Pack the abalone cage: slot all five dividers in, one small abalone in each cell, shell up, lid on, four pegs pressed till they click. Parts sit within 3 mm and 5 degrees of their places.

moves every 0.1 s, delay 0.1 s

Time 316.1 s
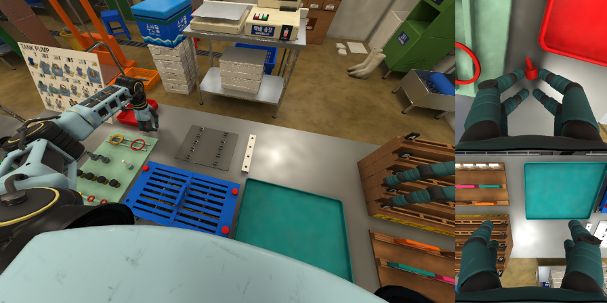C558 R591565268500600500404500526112t519434631i519566631m481566631r481434631e626545209 L412639375493600501504499600017t519517631i519484631m481489629r481510629e400571300

L514501499
L511502499
hold
hold
hold
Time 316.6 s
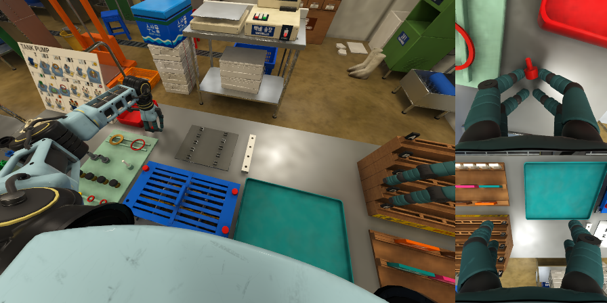C558 R591565268500600500404500526112t519434631i519566631m481566631r481434631e626545209 L417639375493600501504500600017t519517631i519484631m481489629r481510629e401572300

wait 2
Lt500498499i500503499
Lt500501500i500499500
Lt500502500i500498500m500498500r500502500
Lt500504500i500496500m500495500r500505500
Lt500507500i500493500m500490501r500510501
Lt500505500i500494500m500490501r500510501
Lm500492501r500508501
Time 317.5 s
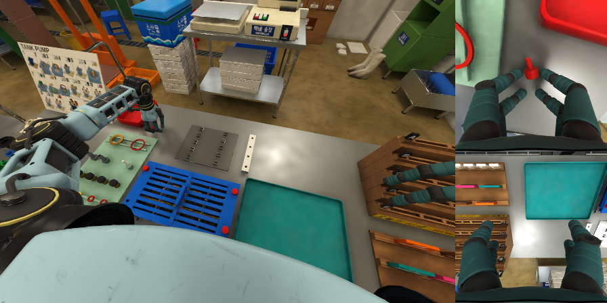C558 R591565268500600500404500526112t519434631i519566631m481566631r481434631e626545209 L417639375493600501504500600030t519524631i519477631m481482630r481518630e401572300

Li500499500m500495501r500505501
L500496499m500497501r500503501
L500489499r500502501
L499484499500500503500
L498484498499499507500m500499500r500501500
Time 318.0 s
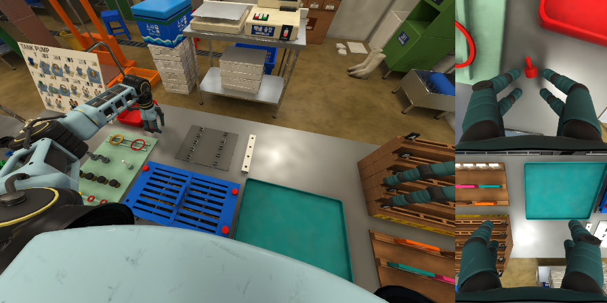C558 R591565268500600500404500526112t519434631i519566631m481566631r481434631e626545209 L417637375493600501504499600032t519524631i519476631m481477631r481523631e400571300

L497488498498497513500
L497492499498495521500
L498495499498493528500
L498497499497492533500
L497498499497491535500
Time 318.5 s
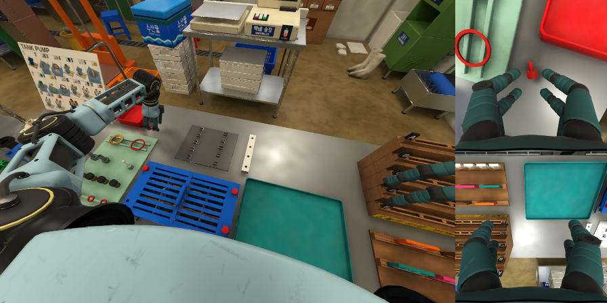C558 R591565268500600500404500526112t519434631i519566631m481566631r481434631e626545209 L415633375464593496497503600032t519524631i519476631m481476631r481524631e406571305

L496499500497491536500
L496499499498492535500e551505525
L497499499498493533500e554501523
L497499499498494528500
L497498500499495522500
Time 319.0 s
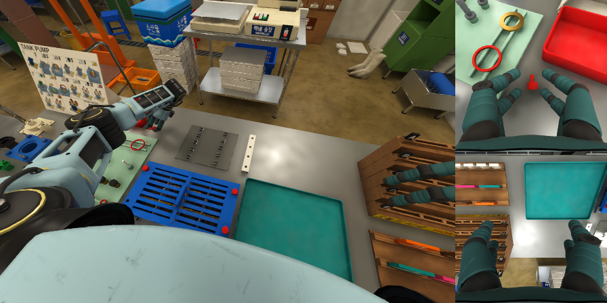C558 R591565268500600500404500526112t519434631i519566631m481566631r481434631e626545209 L413633375427567487484502599032t519524631i519476631m481476631r481524631e424573314

L497497499500497515500
hold
hold
hold
hold
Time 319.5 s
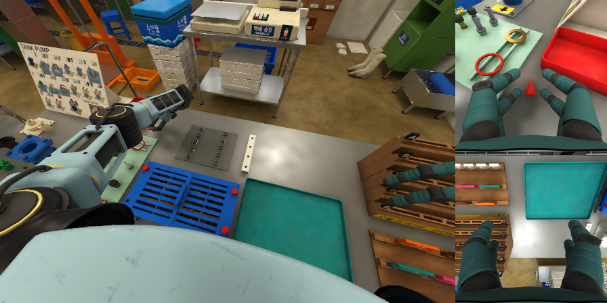C558 R591565268500600500404500526112t519434631i519566631m481566631r481434631e626545209 L412632375419557485481500598032t519524631i519476631m481476631r481524631e431573315

hold
hold
L500500497
L500499496
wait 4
L499503497
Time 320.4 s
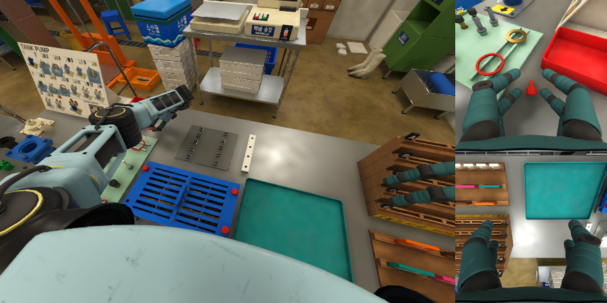C558 R591565268500600500404500526112t519434631i519566631m481566631r481434631e626545209 L412632375419557485481500598032t519524631i519476631m481476631r481524631e431574315

L498505497
L498507497500499500500
L498507497
L499507497
L499506496
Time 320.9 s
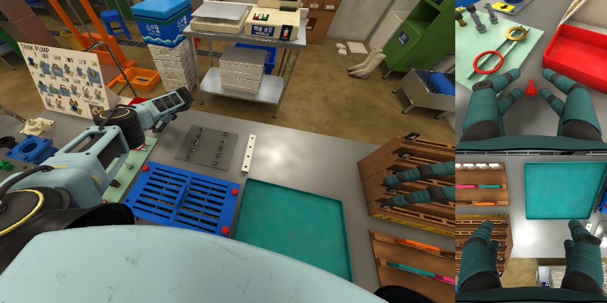C558 R591565268500600500404500526112t519434631i519566631m481566631r481434631e625545209 L412635375419557484480500598032t519524631i519476631m481476631r481524631e433575315

L499504497
hold
hold
hold
Lt500494500i500505500m500505500r500495500
Lt500490500
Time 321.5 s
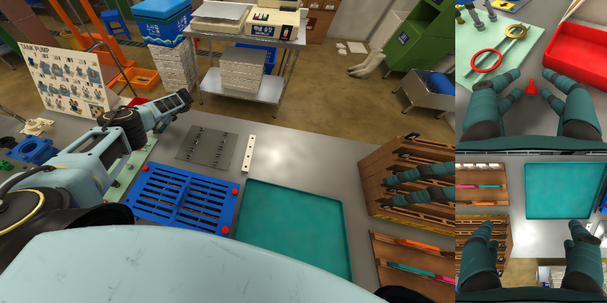C558 R591565268500600500404500526112t519434631i519566631m481566631r481434631e626545209 L411636375419557484480500598030t519523631i519477631m481477631r481523631e434575315

Lt500495500i500505500m500505500r500495500
Lt500495500i500505500m500505500r500495500
Li500505500m500505500r500495500
Lt500497499i500504499m500503499r500496499
Lt500495498i500508497m500508497r500492497
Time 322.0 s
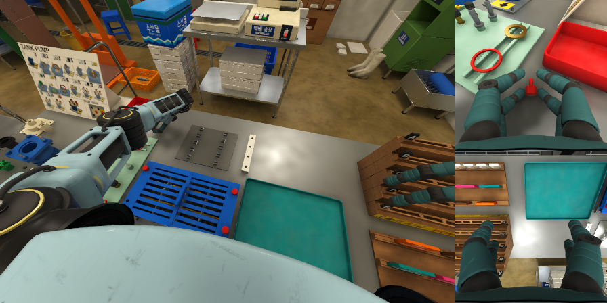C558 R591565268500600500404500526112t519434631i519566631m481566631r481434631e626545209 L411636375419557484481500598014t519515631i519484631m481483631r481517631e434575315

Lt500495498i500508497m500509497r500491497
Lt500495499i500508497m500510497r500491497
Li500504498r500491497
Li500502499m500509497
Lt500506502i500493503m500502500r500498500
L500498497
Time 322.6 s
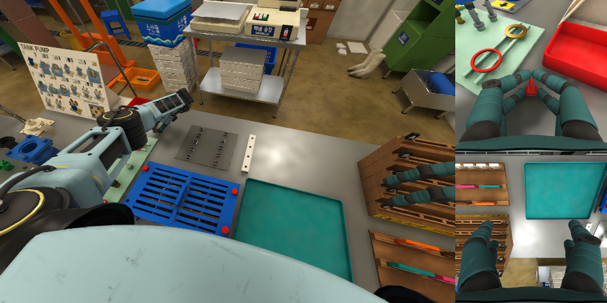C558 R591565268500600500404500526112t519434631i519566631m481566631r481434631e626545209 L411636375419557484480500598000t519509629i519493628m481484631r481516631e434575315

L500494497
L499488497m500503500r500496500
L499485497m500504500
L499484497
L499488497m500505499r500495499
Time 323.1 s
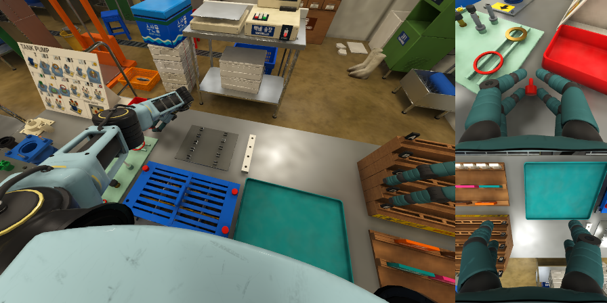C558 R591565268500600500404500526112t519434631i519566631m481566631r481434631e626545209 L411633375419557484481500598013t519515631i519486631m481483632r481517632e430573315

hold
Lm500505498r500494498
L500499497m500506498
hold
Lm500506498r500494498
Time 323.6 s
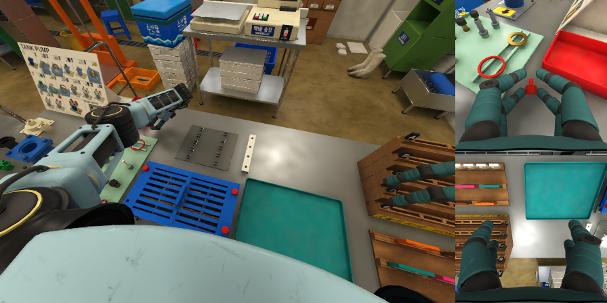C558 R591565268500600500404500526112t519434631i519566631m481566631r481434631e626545209 L411631375419557484481500598013t519515631i519486631m481484632r481516632e429573315

Lr500493497
Lm500507497
hold
Lm500508497r500493497
L500495498t500498499i500502499m500506498r500494498e505494503
L500487498t500495498i500507497m500510496r500490496e500488504
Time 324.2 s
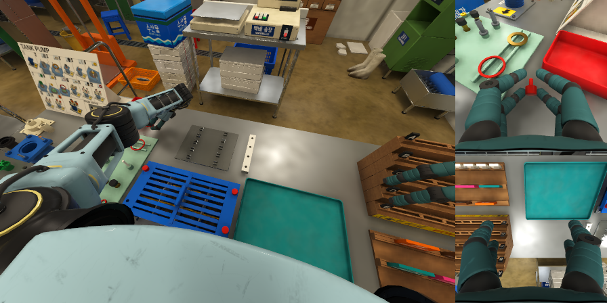C558 R591565268500600500404500526112t519434631i519566631m481566631r481434631e626545209 L411631375419557484481500598013t519515631i519486631m481484631r481516631e429572315

L499477497t500494498i500509497m500512496r500488496e493482503
L499468494
L499465488500501496500
L499468480500503489500e460476490
L499474469501505483500e447477480
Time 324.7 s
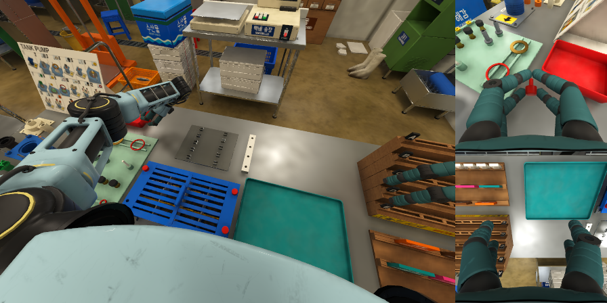C558 R590565268500600500404500526112t519434631i519566631m481566631r481434631e625545208 L412620373421559485482500598000t519509629i519494628m481484631r481516631e419564314

L498481460501506478500
L498486454501506475500
L498488452501507473500
L499489451501507473500
L499489450501507473500
